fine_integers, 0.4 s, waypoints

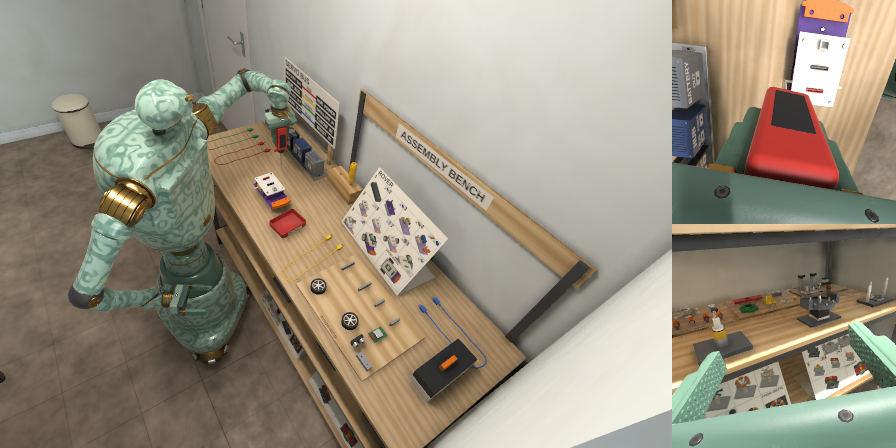R 208 -217 734, 96 26 -7, 27 -94 19, 110. L 336 361 1131, 1 -1 -100, -77 -64 0, 42. Base. Camera 745 -859 2033, -7 67 -74, 97 20 9
20770,-21716,73357,-22043,-5103,-21030,11000,33637,36112,113092,28338,-13389,147,4185,0,0,0

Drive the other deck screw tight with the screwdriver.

20752,-21771,73340,-22039,-5101,-21028,11000,34635,28399,113377,26252,-17151,188,3185,-6,3,0
